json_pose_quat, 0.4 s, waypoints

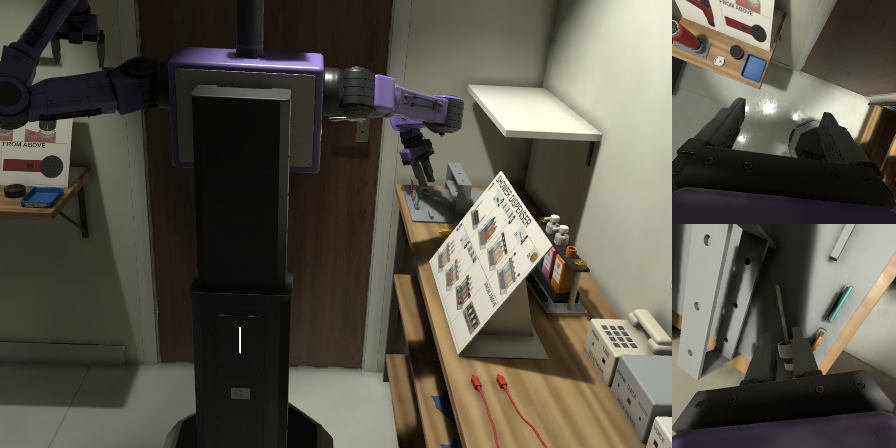R 507 -514 72, -9 -40 -91, -56 78 -28, 23. L 257 449 453, 41 14 -90, 20 -98 -7, 94. Base. Camera -1521 -147 828, 91 -4 -41, -2 -100 5
{"right": {"position": [0.507, -0.514, 0.072], "rotation": [0.101, 0.280, -0.937, 0.182], "gripper": 0.023}, "left": {"position": [0.257, 0.449, 0.453], "rotation": [0.054, -0.971, -0.088, -0.217], "gripper": 0.094}, "base": [0.000, 0.000, 0.000]}

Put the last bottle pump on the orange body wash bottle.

{"right": {"position": [0.502, -0.532, 0.030], "rotation": [0.102, 0.279, -0.937, 0.181], "gripper": 0.018}}
